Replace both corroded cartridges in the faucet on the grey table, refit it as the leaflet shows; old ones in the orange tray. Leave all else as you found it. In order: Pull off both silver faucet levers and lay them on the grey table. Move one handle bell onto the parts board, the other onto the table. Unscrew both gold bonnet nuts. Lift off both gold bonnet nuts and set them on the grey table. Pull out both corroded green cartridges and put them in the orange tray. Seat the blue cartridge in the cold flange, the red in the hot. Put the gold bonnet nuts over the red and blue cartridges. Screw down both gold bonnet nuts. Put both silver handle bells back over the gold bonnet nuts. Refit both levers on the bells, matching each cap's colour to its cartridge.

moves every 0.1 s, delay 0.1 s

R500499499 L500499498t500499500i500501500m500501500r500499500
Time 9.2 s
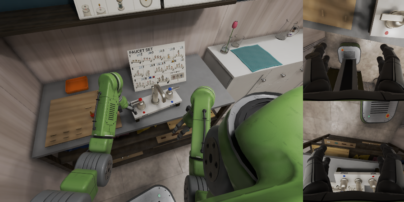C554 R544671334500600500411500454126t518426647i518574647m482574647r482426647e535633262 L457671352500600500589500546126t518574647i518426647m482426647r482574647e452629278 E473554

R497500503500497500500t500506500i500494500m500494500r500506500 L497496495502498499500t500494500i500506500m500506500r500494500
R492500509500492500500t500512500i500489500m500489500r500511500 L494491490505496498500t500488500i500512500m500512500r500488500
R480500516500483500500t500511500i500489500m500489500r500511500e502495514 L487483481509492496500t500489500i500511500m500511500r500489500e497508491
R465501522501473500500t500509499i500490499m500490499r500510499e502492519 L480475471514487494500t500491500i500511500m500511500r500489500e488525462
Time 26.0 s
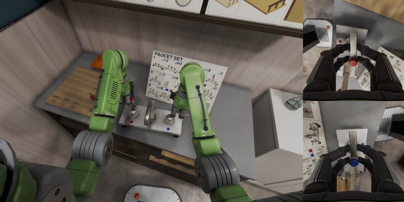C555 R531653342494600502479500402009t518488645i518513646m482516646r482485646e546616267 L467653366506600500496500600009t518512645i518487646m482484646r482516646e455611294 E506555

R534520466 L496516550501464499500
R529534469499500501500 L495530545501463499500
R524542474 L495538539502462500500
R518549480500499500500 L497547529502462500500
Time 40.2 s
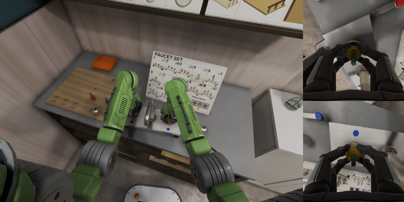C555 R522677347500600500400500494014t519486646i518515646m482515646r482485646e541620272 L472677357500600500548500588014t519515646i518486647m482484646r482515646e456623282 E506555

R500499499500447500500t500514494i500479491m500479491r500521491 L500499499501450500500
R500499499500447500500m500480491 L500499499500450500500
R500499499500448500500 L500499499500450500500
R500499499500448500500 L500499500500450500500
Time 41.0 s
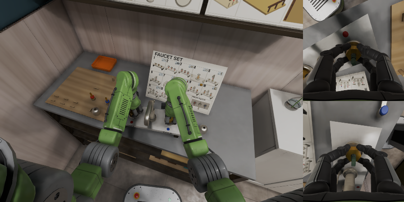C555 R522677347500600500505500400013t519486646i518515646m482515646r482485646e540626273 L472677357500600500417500556013t519515645i518486646m482484646r482515646e456627282 E506555

R500499499500451501500 L500499500500454500500
R500499499500469500500 L500499500500471500500
R500499499500489500500 L499499500500489500500
Rt499512495i500483492m500483493r500518492
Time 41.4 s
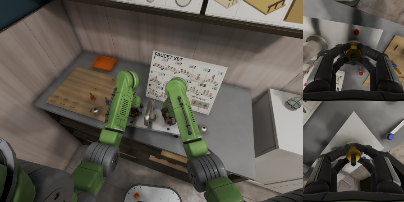C555 R522677347500600500558500418013t519486646i518515646m482515646r482485646e540629274 L472677357500600500400500505013t519515645i518486646m482484646r482515646e457629283 E506555

Rt499509496i500486494m501487495r500514494
Rt499507497i500489496m500490496r500511496 Lt499491496i500516493m500516493r500484494
Rt500503499i500496499m500496499r500504499 Lt500497499i500506498m500506498r500495498
Rt501500500i500501500m500500499r500499500 L499499500500501500500t500501500i500499500m500499500r500501500
Rt500499500i500501500m500501500 Lt500501500i500499500m500499500r500501500
Rt500498500i500501500m500501500r500499500 Lt500502500i500499500m500499500r500502500
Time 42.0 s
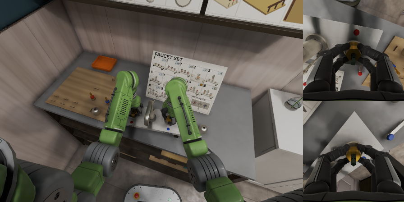C555 R522677347500600500558500418017t520484647i518517647m482517646r482483647e540629274 L472677357500600500400500505017t519516646i518484647m482482646r482516646e457629283 E506555

Rt500498500i500502500m500502500r500498500 L500499499t500502500i500499500m500498500r500502500
R500499499500502500500t500495500i500505500m500505500r500494500 L500499499500502500500t500506500i500494500m500495500r500506500
R500499499500510500500t499493500i500507500m500508500r500493500 L500499499500510500500i500492499m500494500r500507500
R500500498501520500500m500506500r500495500 L500500499500521500500t500504500
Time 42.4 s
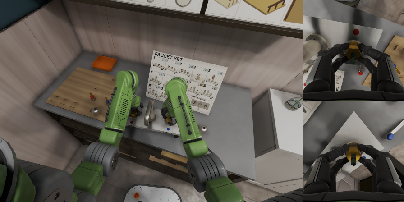C555 R522677347500600500555500417024t519480647i518520647m482520646r482479647e540628274 L472677357500600500400500508025t519521646i518480647m482479646r482520646e457629283 E506555

R500500498501536500500m500503500 L500500498500537500500t499502501i500497500
R500499499500550500500 L500499498500550500500
R501499499500556500500 L500499499500556500500
R500499499500557500500 L500500499500557500500t500501500
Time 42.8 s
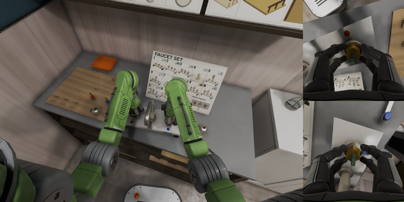C555 R522677347500600500489500401033t518476647i518525647m482524646r482476647e541626273 L472677357500600499429500570033t518524647i518475647m482476646r482524646e457627283 E506555

R500499499500557500500 L500499499501558500500
R500499499500557500500 L501499499501558500500
R500499500500557500500 L501499499500558500500
R500499499500557500500 L500499499500557500500
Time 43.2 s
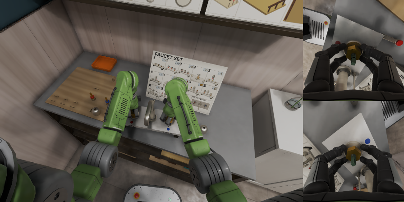C555 R522677347500600500425500434033t518476647i518525647m482524646r482476647e541623272 L472677357500600500496500600033t518525647i518475647m482476646r482524646e456624282 E506555

R500499499500557500500 L500499499500557500500
R500500499500557500500 L500499499500558500500
R500500499500557500500 L500499499500558500500
R500499499500558500500 L500500499500557500500
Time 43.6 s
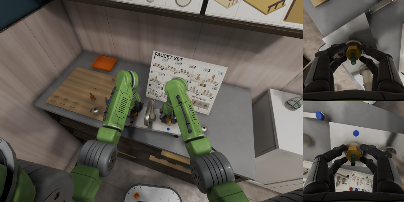C555 R522677347500600500401500513033t518476647i518525647m482524646r482476647e541619272 L472677357500600500573500568033t518525647i518475647m482476646r482524646e456621282 E506555

R500499499501558500500 L500500499500557500500
R500499499501553500500e500497500 L500499499500554500500
R500499499500533500500 L500499499500534500500
R500499499500512500500 L500499498500513500500
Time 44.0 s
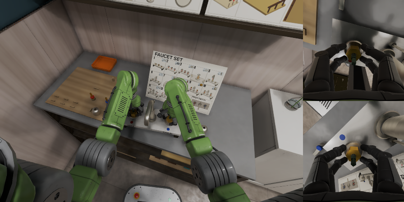C555 R522677347500600500442500581033t518476647i518525647m482524646r482476647e541616272 L472677357500600500600500493033t518525647i518475647m482476646r482524646e456618282 E506555

L500499499
hold
Rt500503500i500497500m500497500r500503500 Lt500497500i500503500m500502500r500498500
Rt500505500i500495500m500495500r500505500 L500500499500499500500t500495500i500505500m500505500r500496500
R501500498500499500500t500505500i500495500r500505500 Lt500495500i500505500r500496500
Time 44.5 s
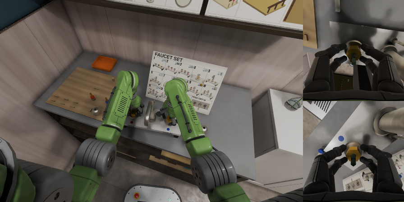C555 R522677347500600500443500582030t518477647i518523647m482523646r482477647e541616272 L472677357500600500600500491030t518523647i518477647m482476646r482523646e456618282 E506555

R501500499500498500500t500505500i500495500m500495500r500505500 L501499499501498500500t500495500i500505500m500505500r500496500
Rt500505500i500495500m500495500r500505500 Lt500495500i500505500m500505500r500496500
R500499499t500505500i500495500m500495500r500505500 L500499499500500500500t500495500i500505500m500505500r500496500
Rt500502500i500498500m500495500r500505500 Lt500497500i500505500m500505500r500496500
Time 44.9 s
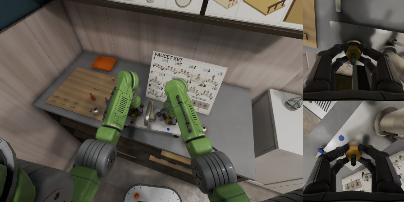C555 R522677347500600500442500581019t518483647i518518647m482518647r482482647e541617272 L472677357500600500600500493019t518517647i518482647m482482646r482519646e456618281 E506555

Rt500502499i500496499m500497499r500503499 Lt500500499i500501500m500499500r500495500
Rt500506497i500489496m500490496r500509496 Lt500496498i500505498m500504498r500496498
Rt500509497i500486495m500488495r500512495 Lt500491497i500511496m500511496r500491496
R500499499500499500500t500508497i500487495 L500500499500499500500t500490497i500513495m500513496r500489496
R500499499500492500500 L500499498500492500500
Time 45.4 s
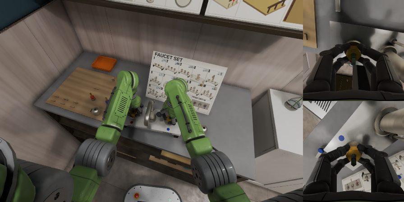C555 R522677347500600500441500581015t519485646i518516647m482516646r482485646e541617272 L472677357500600500600500493014t518515647i518485647m482484646r482516646e456618281 E506555

R500499499500481500500 L500499498500483500500i500511496m500511496
R500499499500465500500 L500499499500469500500r500490496e500501501
R500499499500450500500 L500499499500456500500t500491496i500512495m500512495r500489495
R500499498500444500500 L500499499500451500500t500490496i500513495m500513495r500488495
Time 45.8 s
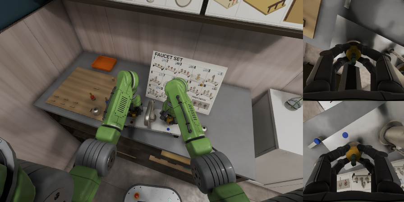C555 R522677347500600500415500553015t519485646i518516647m482516646r482485646e541617272 L472677357500600500596500527014t518515647i518485647m482484646r482516646e456618281 E506555

R500499499500443500500t500509496i500485494m500486494r500513494 L500499499501450500500t500489496i500515494m500514494r500486495
R500499498500442500500t500510496i500484493m500485494r500515494 L500499499501450500500t500488495i500516493m500516493r500485494
R500499498500442500500i500483493m500484494r500516494 L500499499500449500500
R500499498500442500500 L500499499500449500500
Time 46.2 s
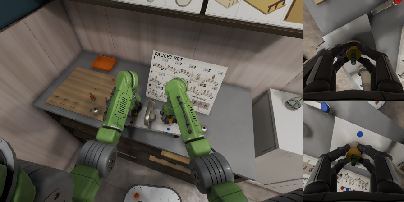C555 R522677347500600500404500471014t519486646i518516646m482515646r482485646e541621272 L472677357500600500553500585014t519515646i518485646m482485646r482516646e456621281 E506555

R500499498500443500500m500485494r500516493 L500499499500450500500
R500499498500443500500 L500499499500450500500
R500499498500442500500 L500499499500450500500
R500499498500442500500 L500499499500450500500
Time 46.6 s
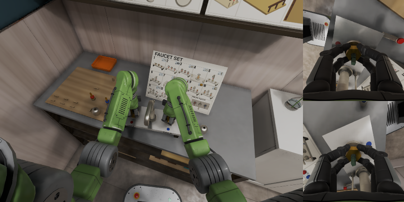C555 R522677347500600500458500409014t519485646i518516646m482515646r482485646e541624272 L472677357500600500481500598013t519515646i518485646m482485646r482516646e456624282 E506555

R500499498500443500500 L500499499500450500500
R500499498500443500500 L500499499500450500500e501502502
R501499498500446500500 L500499499500453500500
R500499498500466500500 L500499499500470500500
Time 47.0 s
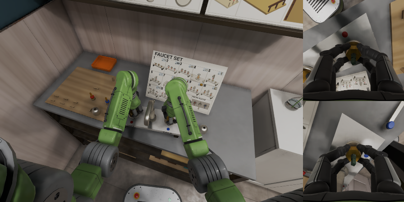C555 R522676347500600500541500409014t519485646i518516646m482515646r482485646e541626273 L472676357500600500420500560013t519515646i518485646m482485646r482515646e456626282 E506555

R500499499500487500500 L500499499500489500500
hold
hold
R501499498500501500500t499508497i500488495m500489496r500512495 Lt499492497i500512495m500512496r500489496
Rt500503499i500496499m500496499r500504499 Lt500497499i500504499m500504499r500496499
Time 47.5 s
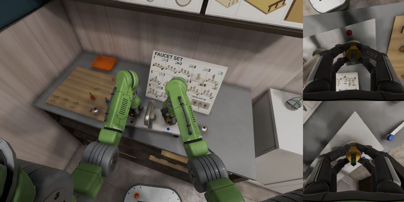C555 R522676347500600500558500419015t519485646i518516646m482515646r482484646e541628273 L472676357500600500410500544014t519515646i518485646m482484646r482516646e457627282 E506555

Rt500499500i500501500m500501500r500499500 Lt500501500i500499500m500499500r500501500
R500499499t500499500i500501500m500501500r500499500 Lt500501500i500499500m500499500r500501500
Rt500499500i500502500m500502500r500499500 Lt500502500i500499500m500499500r500502500
R500499499500502500500t500498500i500502500m500502500r500498500 L500499499500502500500t500502500i500498500m500498500r500502500
R500499499500510500500t500495500i500506500m500506500r500495500 L500499499500510500500t500506500i500494500m500495500r500506500
R500500499500520500500t500493500i500506500m500507500r500493500 L500499499500520500500t500507500i500492500m500493500r500507500
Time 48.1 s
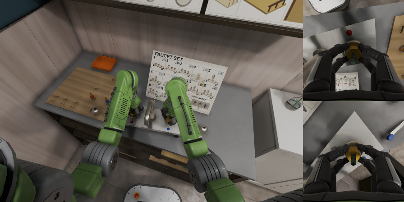C555 R522676347500600500557500418020t519482647i518518647m482517647r482482647e541627273 L472676357500600500411500545019t519517647i518482647m482482647r482518646e456627282 E506555

R500500498500536500500i500505500r500495500 L500500499500536500500i500494500m500495500r500505500
R500499498500550500500 L500500499500549500500i500497500
R500499499500556500500 L500499499500556500500
R501499499500558500500e500496501 L500499499501557500500
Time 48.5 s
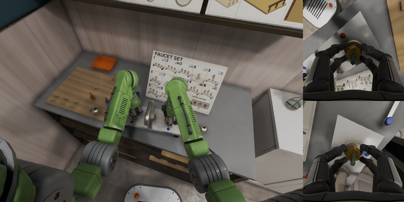C555 R522676347500600500500500400033t519476647i518524647m482524647r482476647e541624273 L472676357500600499452501588033t519524647i518475647m482476647r482524646e457624282 E506555

R500499499500558500500 L501499499501557500500
R500499500500557500500 L501499499500557500500
R500500499500557500500 L500499499500557500500
R500499499500558500500 L500499499500557500500
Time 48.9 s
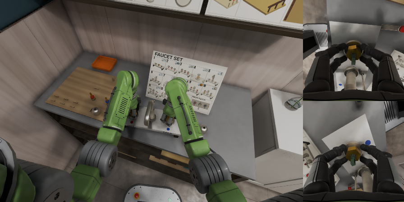C555 R522677347500600500432500426033t519475647i518524647m482524647r482476647e541623273 L472677357500600500524500597033t519524647i518475647m482476647r482524646e456622282 E506555

R500499499500558500500 L500500499500557500500
R500499499500558500500 L500500498500558500500
R500500499500557500500 L500499499501558500500
R500499499500557500500 L500499499501557500500
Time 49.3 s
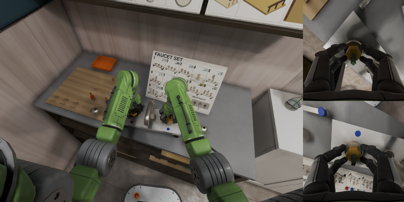C555 R522677347500600500400500503033t519475647i518524647m482524647r482476647e541619272 L472677357500600500589500546033t519524647i518475647m482476647r482524646e456619282 E506555

R500499499500557500500 L500499499500557500500
R500499499500554500500 L500499499500553500500
R500500499500534500500 L500499499500533500500
L500499499500512500500
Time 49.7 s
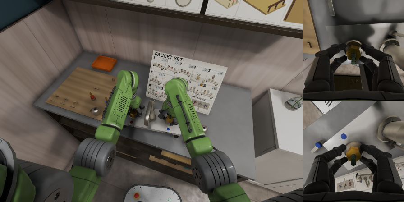C555 R522677347500600500435500576033t519475647i518524647m482524647r482476647e541615272 L472676357500600500594500465033t519524647i518475647m482476647r482524646e456616281 E506555

hold
R500499499501500500500
L500500499
L500500499500500500500
